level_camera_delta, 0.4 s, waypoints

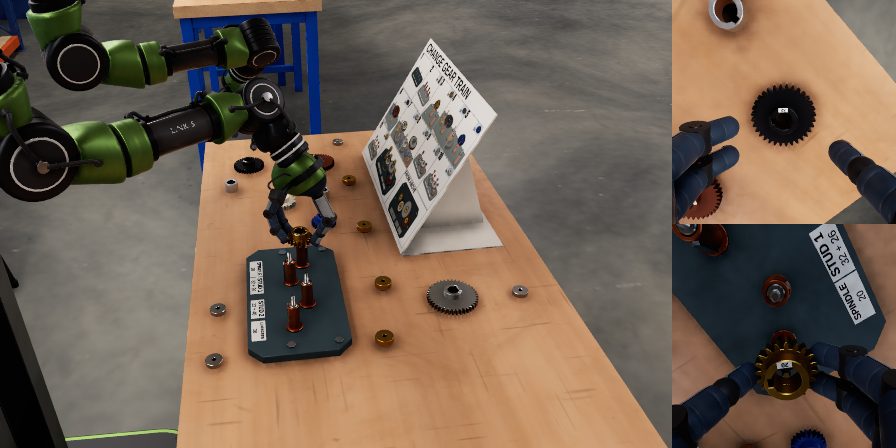R -73 621 950, -2 100 1, -94 -2 34, 34, tips 0 -26 145, 12 26 146, -12 25 146. L -213 621 1353, 0 100 0, -71 0 71, 63, tips 0 41 145, 12 -40 147, -12 -40 147. Base. Camera 698, -1 53 85, 100 2 0

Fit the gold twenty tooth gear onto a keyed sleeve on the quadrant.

R500503500500500500485t500513496i500490498m500489497 L500500500500500500501t500500500i500500500 B500500500
